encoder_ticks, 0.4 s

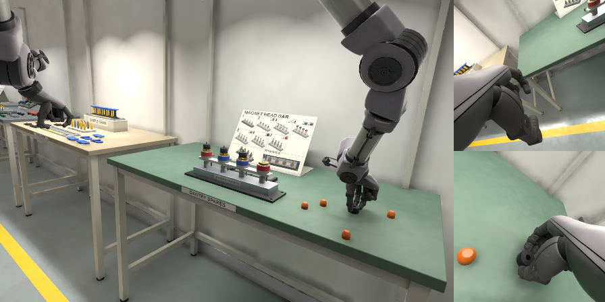R joints -36 37 65 -15 -28 111, 120 -663 881, 0 0 -100, 27 -96 0, 33, tips 15 23 124, 23 71 125, 5 70 125, -11 40 66, -27 38 59. L joints 32 6 67 32 -73 -47, 627 249 1066, 0 0 -100, -74 68 0, 26, tips 16 -18 109, 23 -75 110, 5 -43 74, -11 -40 66, -27 -38 59. Torso joints 717. Base. Camera -463 45 1235, 90 -38 -23, -38 -93 5
1634,2474,2786,1872,1728,3315,33,15,23,124,23,71,125,5,70,125,-11,40,66,-27,38,59,2415,2117,2814,2409,1215,1516,26,16,-18,109,23,-75,110,5,-43,74,-11,-40,66,-27,-38,59,717,0,0,2048

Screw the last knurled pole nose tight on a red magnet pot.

1645,2467,2771,1862,1734,3315,10,17,42,120,21,60,124,5,60,123,-11,40,63,-27,38,57,2415,2117,2813,2409,1215,1516,26,16,-18,109,24,-75,110,5,-43,73,-12,-40,65,-27,-38,59,717,0,0,2048
